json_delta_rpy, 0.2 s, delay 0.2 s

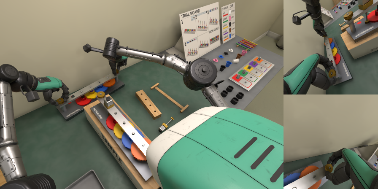R 735 -125 93, 1 0 -100, 69 -72 0, 20, tips 15 29 124, 24 64 125, 7 63 125, -10 43 56, -22 41 51. L 703 164 93, 0 0 -100, -25 97 -1, 19, tips 15 -29 124, 24 -63 125, 6 -63 125, -10 -43 56, -22 -42 51. Base. Camera 201 189 621, 48 -46 -75, -62 -78 8

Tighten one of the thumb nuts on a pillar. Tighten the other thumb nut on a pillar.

{"right": {"grip": 0.25, "thumb": {"thumb_x": -1.4, "thumb_y": -11.8, "thumb_z": 2.2}, "index": {"index_x": 0.7, "index_y": 5.3, "index_z": 0.8}, "middle": {"middle_x": 0.2, "middle_y": 6.6, "middle_z": 1.6}}, "left": {"position": {"x": 0.3, "y": 0.3, "z": -0.1}, "grip": 0.24, "thumb": {"thumb_x": 0.0, "thumb_y": 11.1, "thumb_z": 2.7}, "index": {"index_x": 2.1, "index_y": -6.7, "index_z": 1.4}, "middle": {"middle_x": -0.1, "middle_y": -6.5, "middle_z": 1.5}}}
